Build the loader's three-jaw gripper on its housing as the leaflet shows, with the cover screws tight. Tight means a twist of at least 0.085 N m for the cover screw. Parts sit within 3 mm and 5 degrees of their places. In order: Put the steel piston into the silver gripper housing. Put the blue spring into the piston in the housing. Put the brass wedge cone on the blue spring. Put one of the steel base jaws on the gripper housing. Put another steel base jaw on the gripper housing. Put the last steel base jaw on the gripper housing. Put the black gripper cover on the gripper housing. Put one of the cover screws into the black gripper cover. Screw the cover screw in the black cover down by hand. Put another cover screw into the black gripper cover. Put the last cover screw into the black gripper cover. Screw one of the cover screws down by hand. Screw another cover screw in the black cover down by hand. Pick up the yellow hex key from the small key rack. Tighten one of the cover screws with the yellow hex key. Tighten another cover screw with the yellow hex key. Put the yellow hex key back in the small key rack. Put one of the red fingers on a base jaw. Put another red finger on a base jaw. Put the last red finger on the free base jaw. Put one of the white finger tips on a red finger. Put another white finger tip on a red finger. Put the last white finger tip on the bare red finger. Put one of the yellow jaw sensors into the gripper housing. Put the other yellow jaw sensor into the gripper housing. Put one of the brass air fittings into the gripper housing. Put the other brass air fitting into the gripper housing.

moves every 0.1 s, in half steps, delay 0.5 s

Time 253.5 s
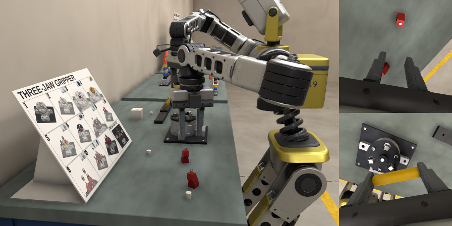C515 R509559546500600499459501591079e539494611 L514574458500600500599500516036e554527398

R498504500500522500500
R498504500500516500500
hold
hold
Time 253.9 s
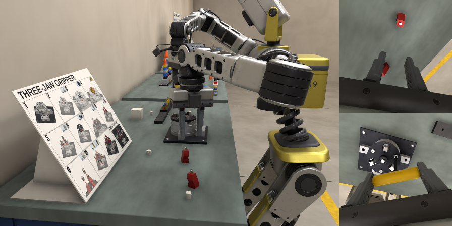C515 R509559546500600499467501595079e539494611 L514574458500600500599500516036e554527398

R500504500500514502500
R500504500500522502500
R498504500500516500500
R498504500
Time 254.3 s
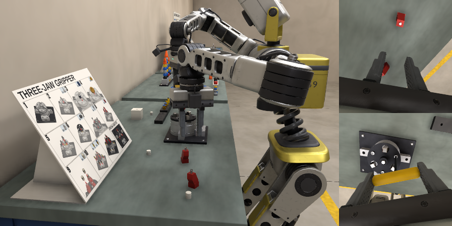C515 R509559546500600499477501597079e539493611 L514574458500600500599500516036e554527398

hold
hold
hold
hold
